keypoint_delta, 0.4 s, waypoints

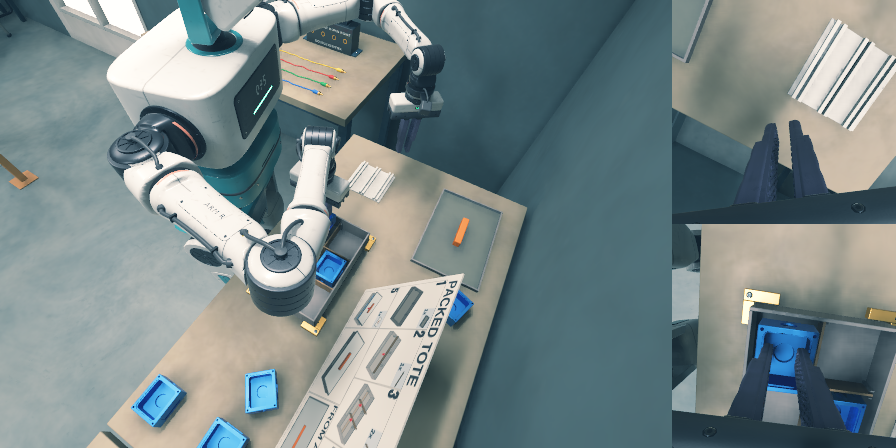R -14 683 472, 0 100 0, 86 0 -50, 25. L 224 646 712, 0 100 0, -99 0 -14, 13. Base. Camera 1629, 4 83 56, 100 -4 0

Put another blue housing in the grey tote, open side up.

R499524499510500495492500505 L500500500495500500504500501 B500500500
